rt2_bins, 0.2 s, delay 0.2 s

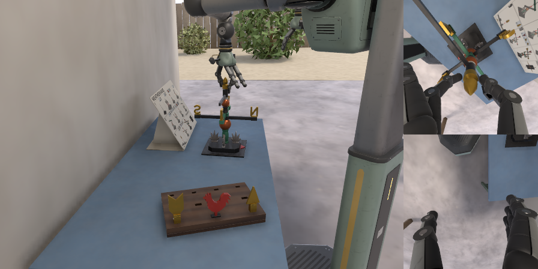R 459 -372 453, 0 0 -100, 76 65 0, 126, tips 0 -75 145, 23 74 147, 0 74 147, -23 74 147. L 533 75 317, 0 -1 -100, 100 -5 0, 32, tips 0 26 145, 23 -103 129, 0 -24 147, -23 -100 131. Base. Camera -440 1050 609, 71 -60 -36, -65 -76 -2

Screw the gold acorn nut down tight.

0 128 128 128 128 128 128 0 128 128 128 128 128 128 128 128 128 128 128 128 128 128 128 128 128 174 188 128 128 128 128 128 128 128 128 128 128 128 128 128 128 128
